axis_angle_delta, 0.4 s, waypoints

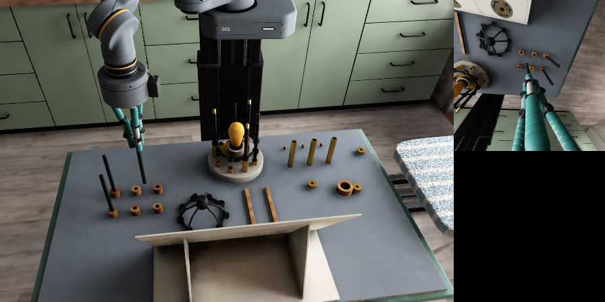R 589 -249 237, 1 0 -100, 84 -54 1, 9. Base. Camera 1279 -61 863, -72 3 -69, 3 100 1

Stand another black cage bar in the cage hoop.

position: -9.8 10.3 8.5; rotation: 0.54 0.84 -0.02 0.4; gripper: 0.6
